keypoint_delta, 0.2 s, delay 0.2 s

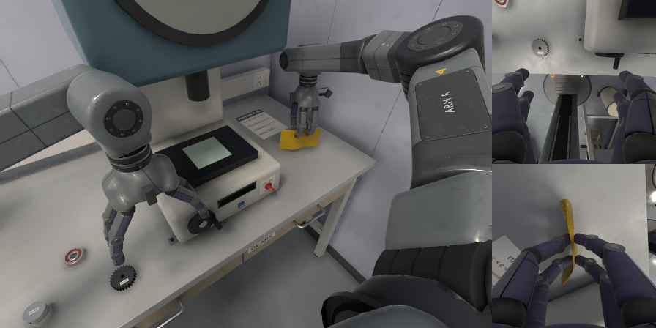R 211 528 761, 3 99 -12, 20 -12 -97, 0, tips 22 -10 177, 22 8 177, -22 9 177, -22 -10 177. L -173 424 280, 0 100 0, 82 0 58, 151, tips 22 88 176, 22 -88 176, -22 -88 176, -22 88 176. Camera 1416, 0 67 74, 100 0 0

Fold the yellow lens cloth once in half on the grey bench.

R499484506501499492503496484t500510496i500486494m500488495r500513495 L500500500
